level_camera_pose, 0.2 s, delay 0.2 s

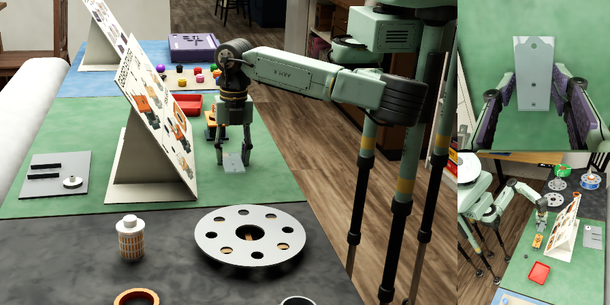R 16 531 1142, 0 100 0, 99 0 13, 49. Base. Camera 549, 1 41 91, 100 -1 0
R504633536500600500599500513049 B500500500

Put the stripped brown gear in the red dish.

R504633536500600500599500513060
